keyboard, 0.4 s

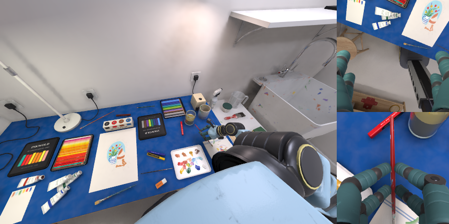R 227 649 381, -43 82 38, 65 0 76, 3, tips 19 -10 131, 19 9 131, -19 10 131, -19 -10 131. L -503 207 79, 0 100 0, 83 0 56, 112, tips 19 66 131, 19 -66 131, -19 -66 131, -19 66 131. Base. Head -34 49. Camera 731, 0 75 66, 100 0 0

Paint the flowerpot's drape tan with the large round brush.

R> f1 x2
